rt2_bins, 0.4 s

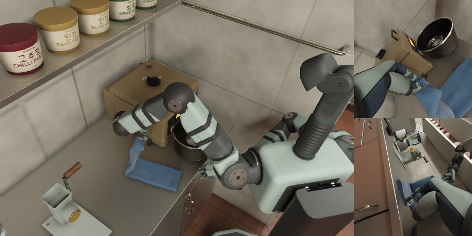R 247 238 49, 28 48 -83, -6 87 49, 0, tips 18 37 68, 14 40 104, 5 37 63, -8 34 56. L 374 474 217, 0 0 -100, -82 57 0, 0, tips 14 -29 105, 16 -45 106, 5 -38 53, -8 -36 47. Camera -389 519 1086, 69 -17 -71, -19 -98 5

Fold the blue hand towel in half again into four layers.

0 128 128 128 128 128 128 255 128 128 128 128 128 128 128 128 128 128 128 128 152 162 146 128 128 128 255 128 128 128 128 128 128 128 128 128 128 128 128
